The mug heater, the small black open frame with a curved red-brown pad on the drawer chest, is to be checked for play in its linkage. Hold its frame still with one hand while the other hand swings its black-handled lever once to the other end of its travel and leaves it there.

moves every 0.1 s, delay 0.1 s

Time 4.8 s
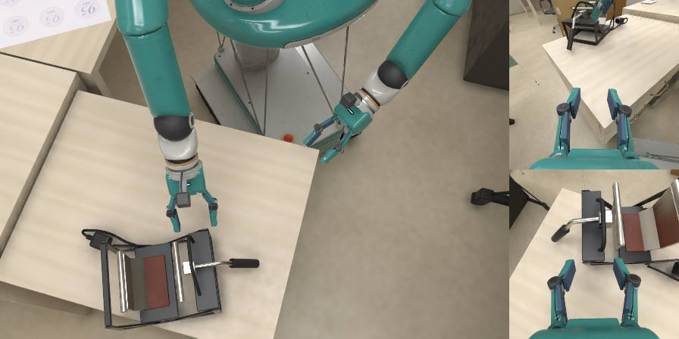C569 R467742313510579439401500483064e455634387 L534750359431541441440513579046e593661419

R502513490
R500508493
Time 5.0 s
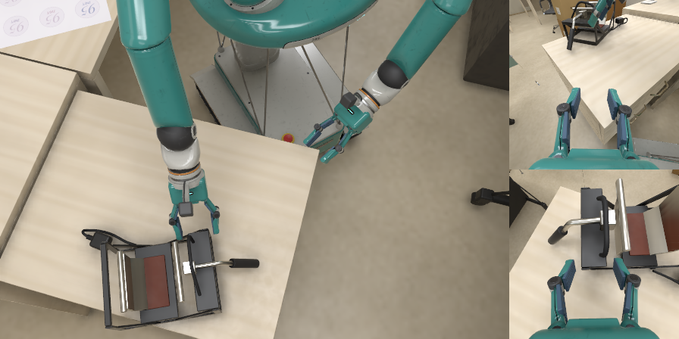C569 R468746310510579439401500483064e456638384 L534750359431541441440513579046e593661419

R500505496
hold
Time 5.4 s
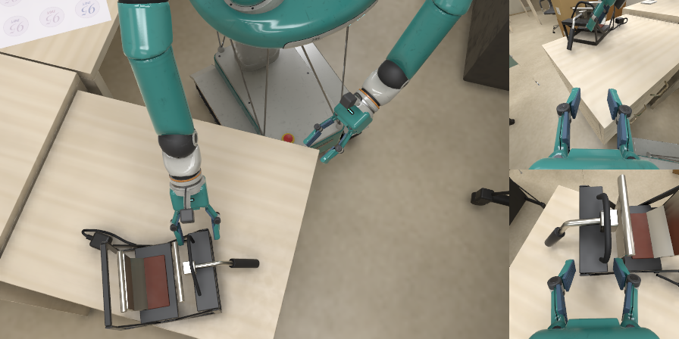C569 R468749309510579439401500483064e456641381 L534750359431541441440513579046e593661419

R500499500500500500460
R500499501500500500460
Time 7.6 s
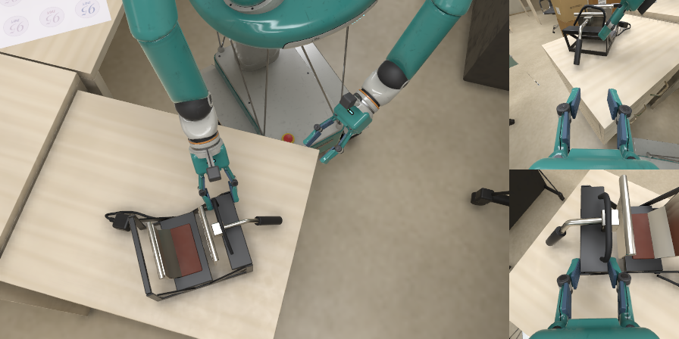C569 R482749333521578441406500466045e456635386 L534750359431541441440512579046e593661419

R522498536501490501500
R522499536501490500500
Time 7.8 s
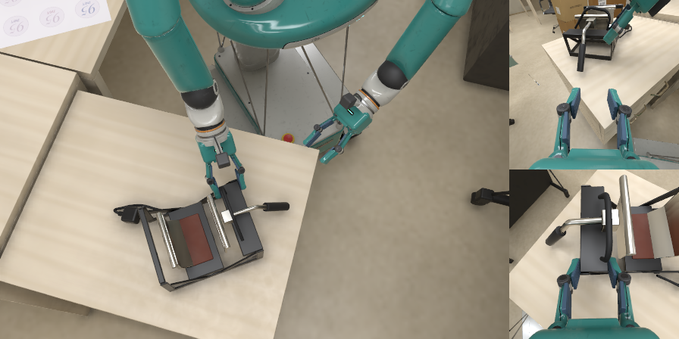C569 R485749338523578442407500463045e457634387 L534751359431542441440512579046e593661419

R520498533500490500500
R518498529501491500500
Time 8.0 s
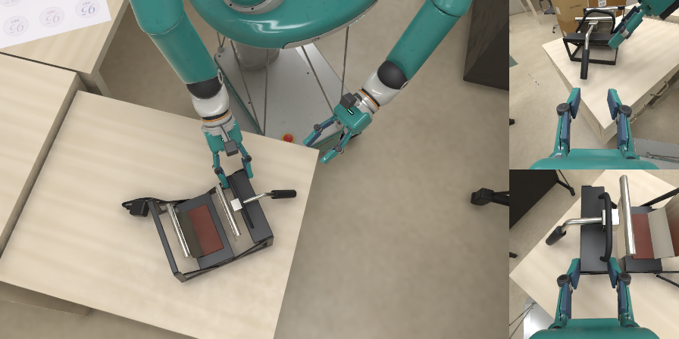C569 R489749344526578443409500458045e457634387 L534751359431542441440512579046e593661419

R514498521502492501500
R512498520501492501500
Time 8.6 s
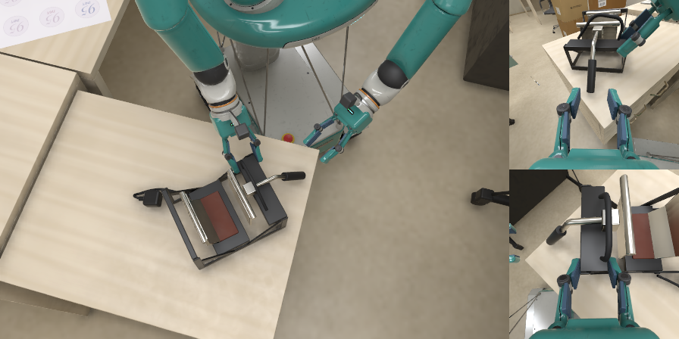C569 R493748351529578445412500453045e458633387 L534750359431541441440513579046e593661419

L495502491500502500500
L489505481500504500500
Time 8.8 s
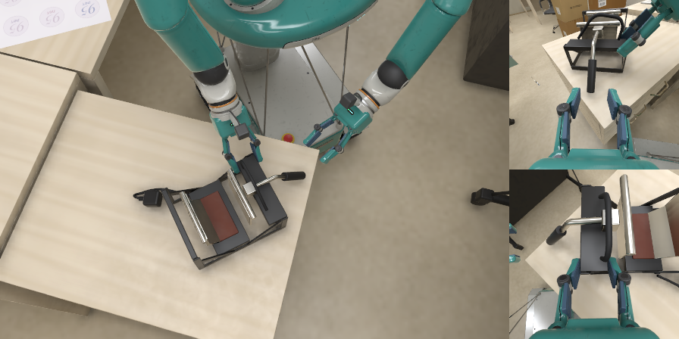C569 R493748351530578445412500453045e458633387 L534751359431541441440512579046e593661419

L483508479500504500500
L480509481500503500500
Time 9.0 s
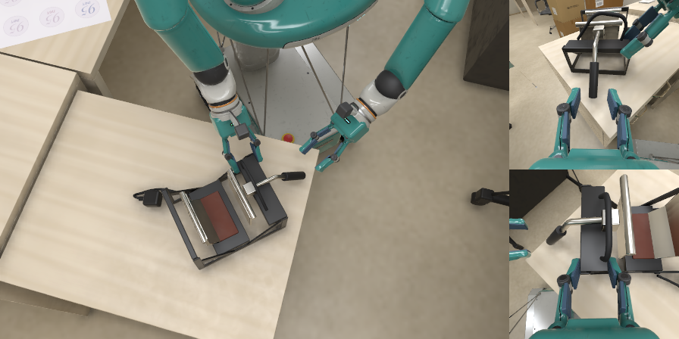C569 R493748351530578445412500453045e458633387 L531752353429541443443512581046e590664417

L482508485
L485507489
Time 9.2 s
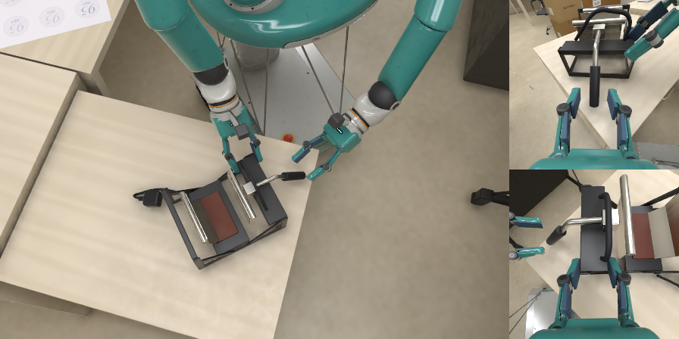C569 R493748351530578445412501453045e458633387 L525755349427542445445512582046e585669415

L489505493
L493502496
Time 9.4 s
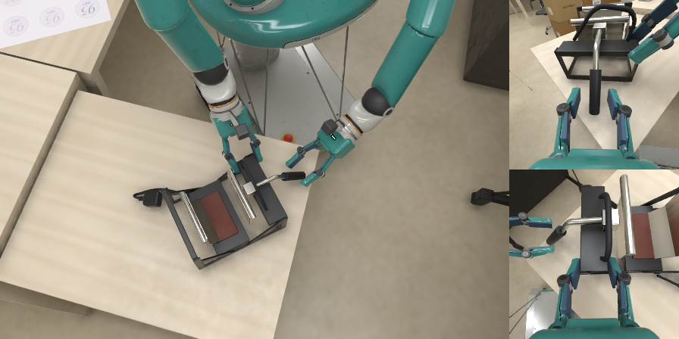C569 R493748351530578445412500453045e458633387 L523757347428542445445512582046e583671414

L497500498
hold
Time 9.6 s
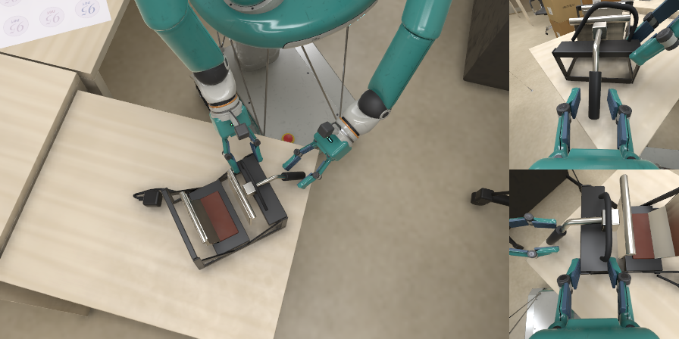C569 R493748351530578445412501453045e458633387 L522757346428542445444512582046e582672414

hold
L500498501500500500470
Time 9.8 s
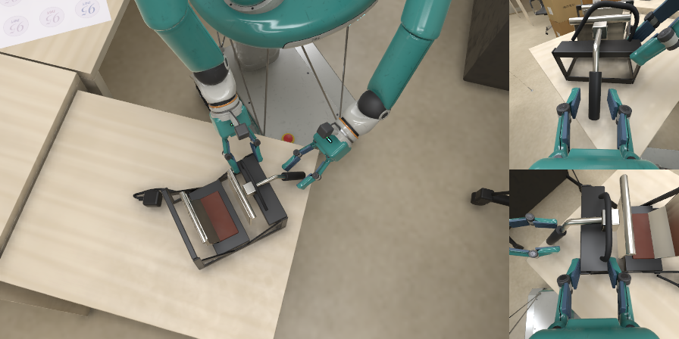C569 R493748351530578445412501453045e458633387 L522757346428542445444512582046e581672413

hold
hold
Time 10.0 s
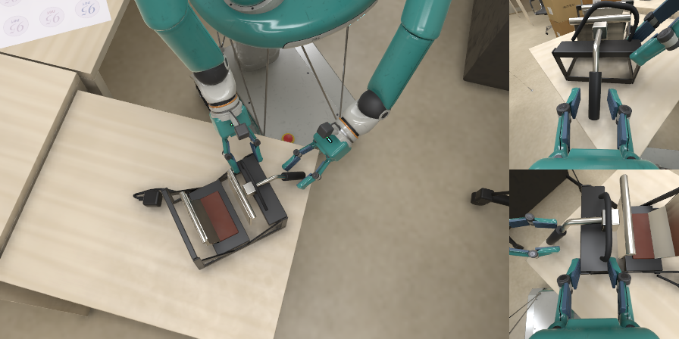C569 R493748351530578445412501453045e458633387 L522757346428542445444512582046e581672413

hold
hold
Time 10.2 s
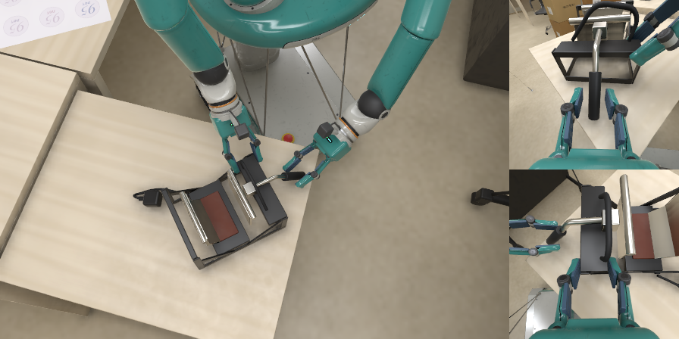C569 R493748351530578445412501453045e458633387 L522757346428542445444512582032e581672413

hold
hold
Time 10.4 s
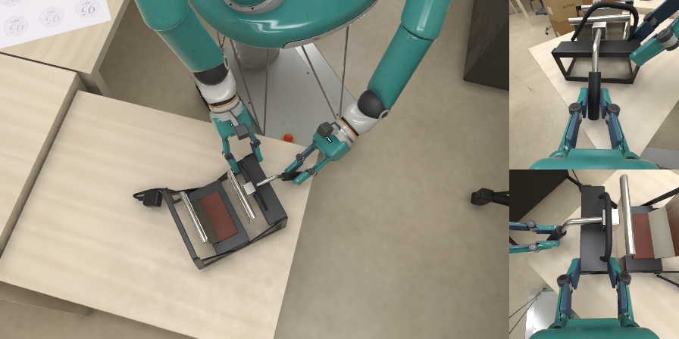C569 R493748351530578445412501453045e458633387 L522757346428542445444512582019e581672413

hold
L504492501499501499500
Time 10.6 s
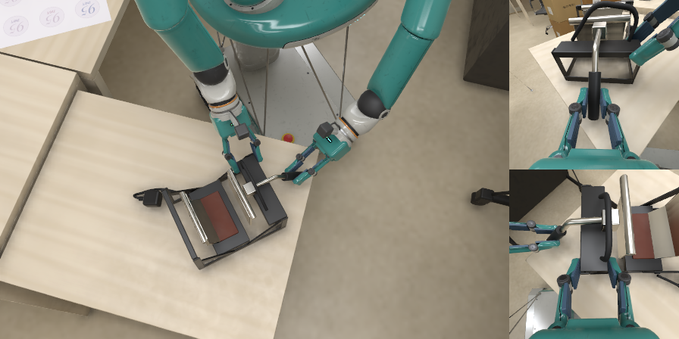C569 R493748351530578445412501453045e458633387 L522757346428542445444512582019e581672413

L506483503499502498500
L508473503498503497500
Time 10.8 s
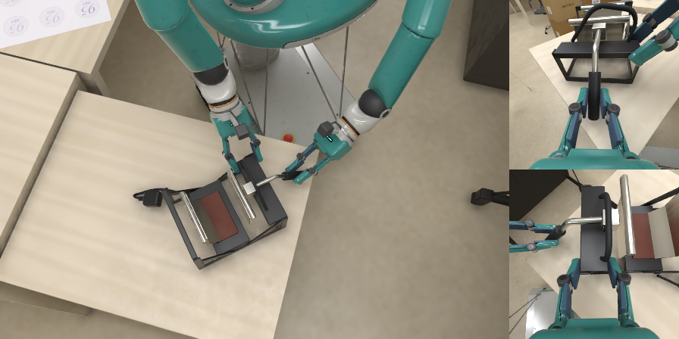C569 R493748351530578445412500453045e458633387 L523755347428543446446513583020e582669414

L508466503497504497500
L505464501497504498500
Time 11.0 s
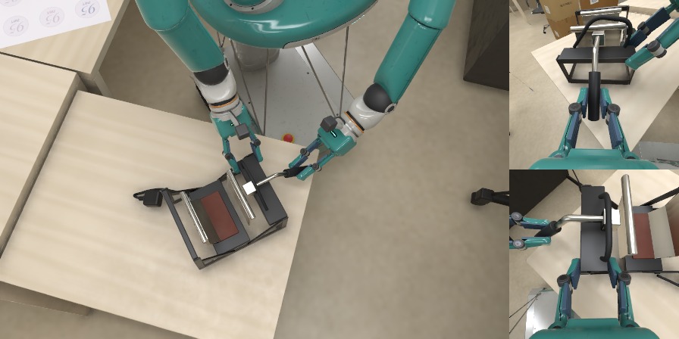C569 R493748351530578445412500453045e458633387 L524750348428545447448514584020e583666415

R502499503 L502464500498505498506
L499463498498505498500
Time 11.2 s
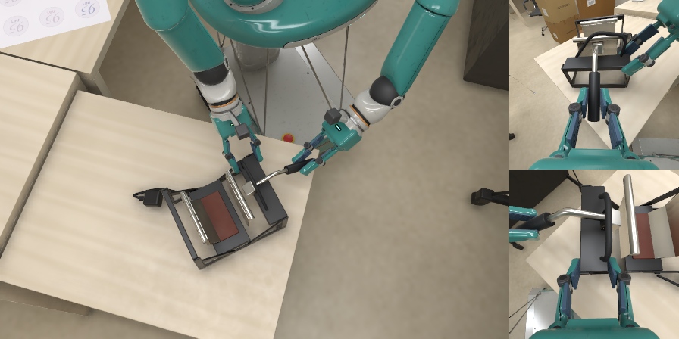C569 R493748351530578445412501453045e458633387 L525743348427545449450516585020e584660417

L496464497499504498500
L492465495500505498500
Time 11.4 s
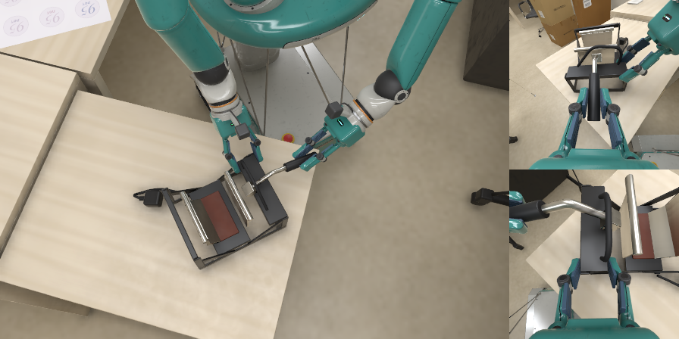C569 R493748351530578446412500453045e458633387 L524734347426547452455517587020e583652420

L490467494500505498500
L489471494500504498500
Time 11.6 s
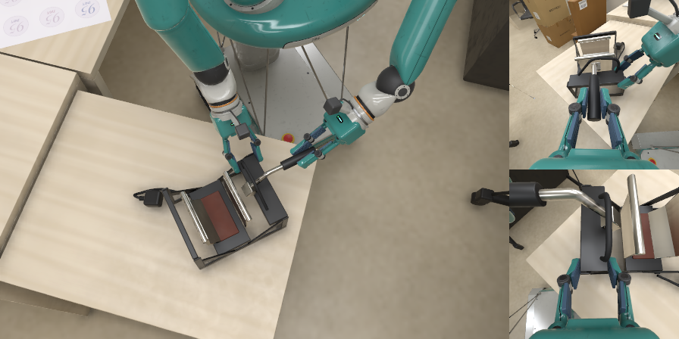C569 R493748351530578446412500453045e458633387 L522729347425548455458517589020e583650421

L489475494500503499500
L492482496500502500500
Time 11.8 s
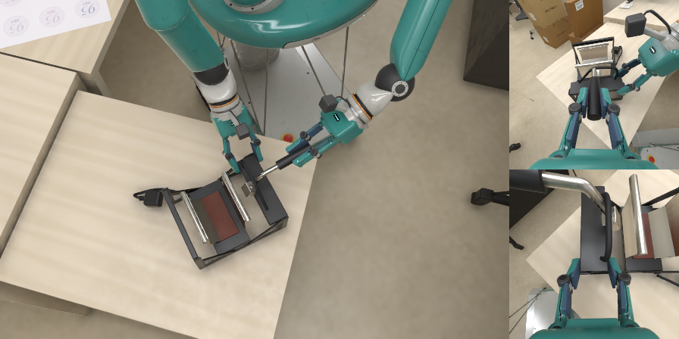C569 R493748352530578446412500453045e458633387 L519723345424550458461517591020e579647422

L496487498500501500500
L499492499
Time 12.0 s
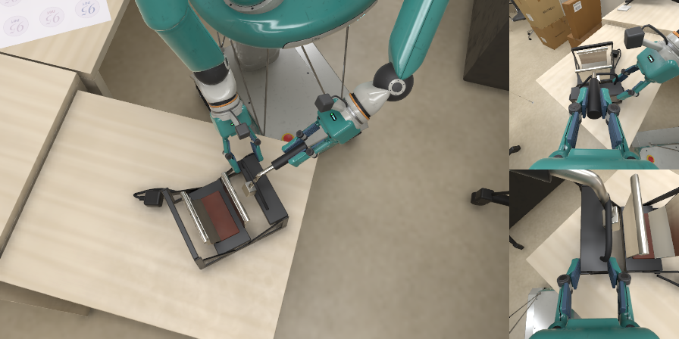C569 R493748352530578446412500452045e458633387 L518721344424550459462517591020e579646422

hold
hold
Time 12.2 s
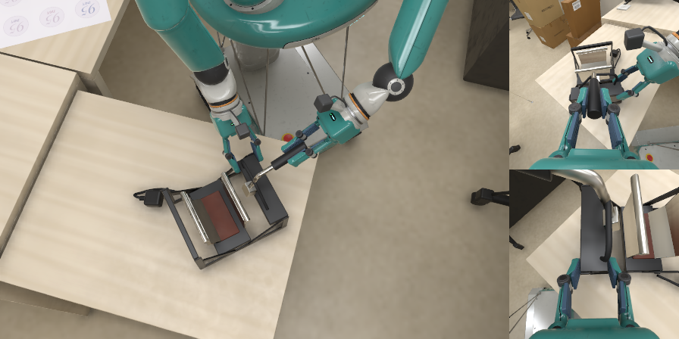C569 R493748352530579446412500453045e458633387 L518721344424551459462517591020e578646422

L500494499499500501526
hold
hold
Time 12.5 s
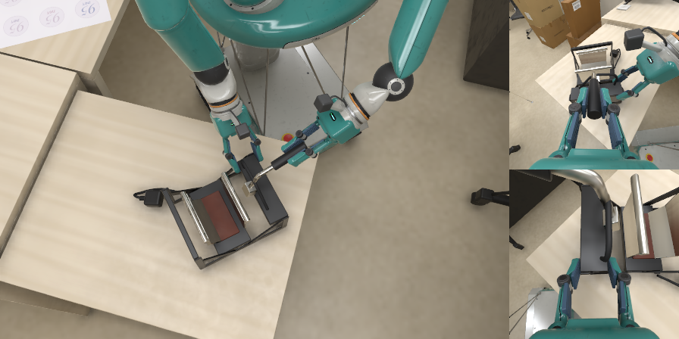C569 R493748352530579446412500453045e458633387 L518721344424551460463517591020e578646422

hold
hold
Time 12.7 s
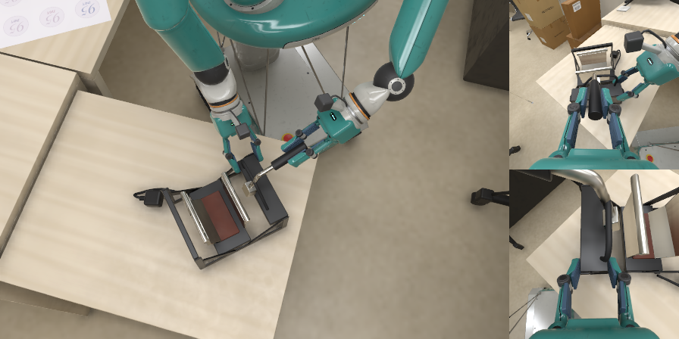C569 R493748352530579446412500453045e458633387 L518719344424550459462517591027e578646422

hold
hold
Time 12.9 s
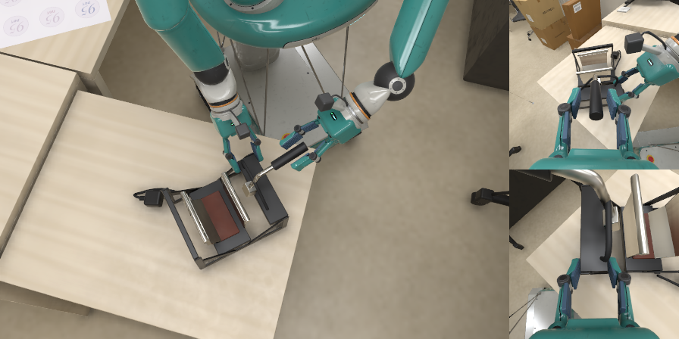C569 R493748352530579446412500453045e458633387 L518720344424550459462517591046e578646422

hold
L504496503
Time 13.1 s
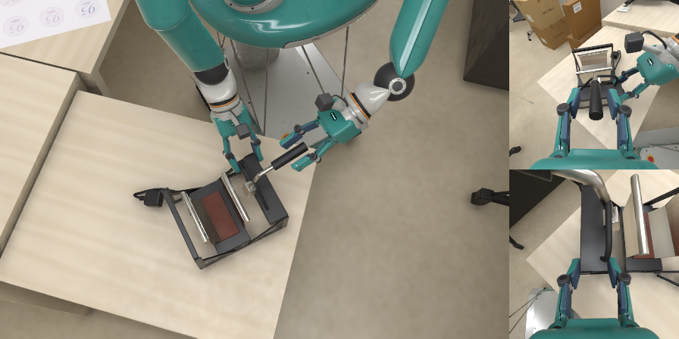C569 R493748352530578446412500453045e458633387 L518720344424550459462517591046e578646422

L511491507
L520484512
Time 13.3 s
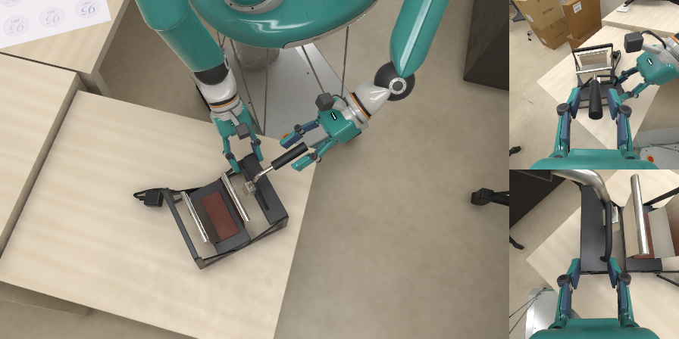C569 R493748352530578446412500453045e458633387 L519719345424550459462517591046e580644423

L529477516
R499499499500498501500 L532471518500501500540
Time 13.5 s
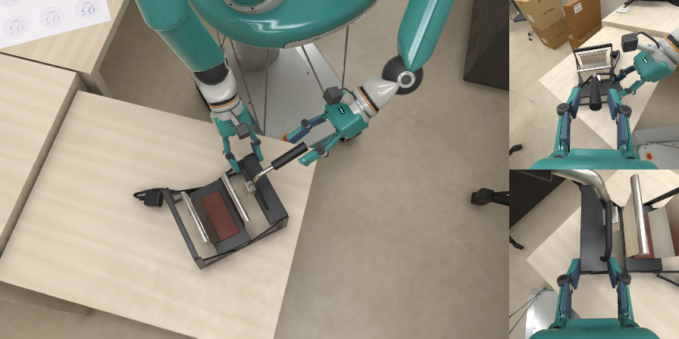C569 R493748352530578446412500453045e458633387 L523716347424550459462517591046e582642425

R496499493500500501500 L532468518500501500540
R490499483500502501500 L527470515501500500540
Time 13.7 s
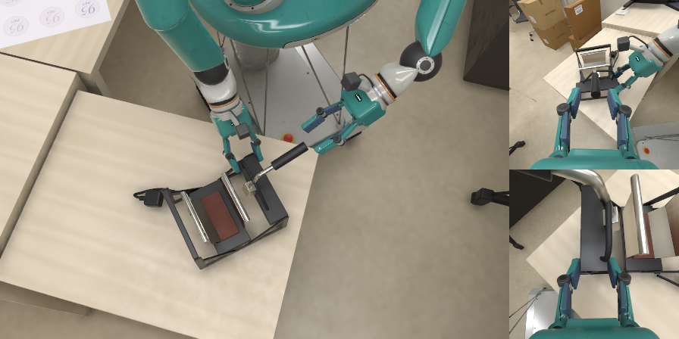C569 R493748352530579446412500453045e458633387 L530710350424550459462517591046e587637430

R483499470500505500500 L520475511501500500540
R478499462498508500500 L512483506501501500536
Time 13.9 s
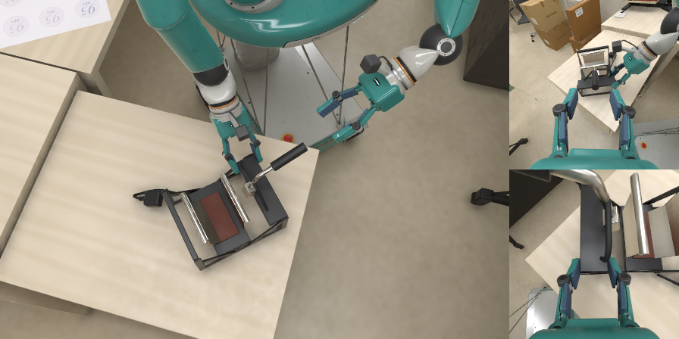C569 R493748350529579447412501453044e458633387 L536703354424550459462517591060e591632435

R476499459498510500500 L504492501
R476498462499510501500
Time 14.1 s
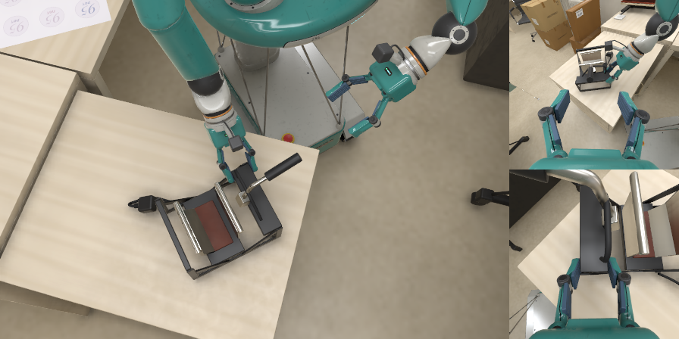C569 R489749344528579445410501456045e457633387 L540699356424550459462517591086e593629438

R476498462498511501500
R475497461497512500500
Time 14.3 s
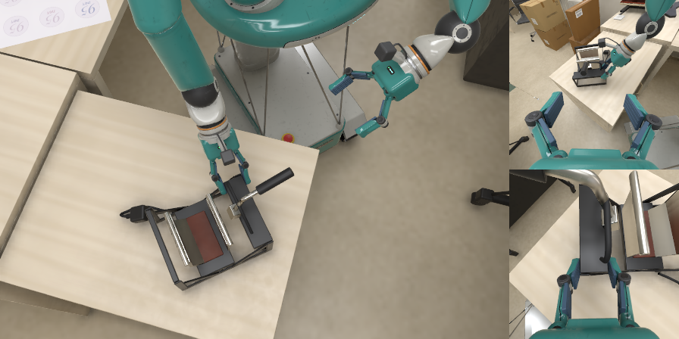C569 R485749337525580446409501459045e456634387 L540699356423550460463517591096e593629438

R476497463498511499500
R476496463498511500500
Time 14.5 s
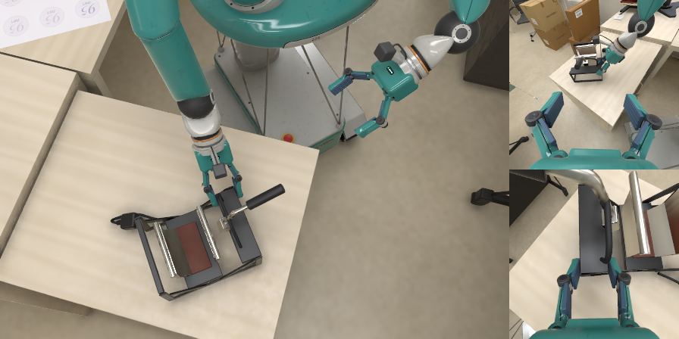C569 R481749330521580444406500465045e456635386 L540699356423550460463517591096e593629438

R476496464498511500500
R477496467498510500500
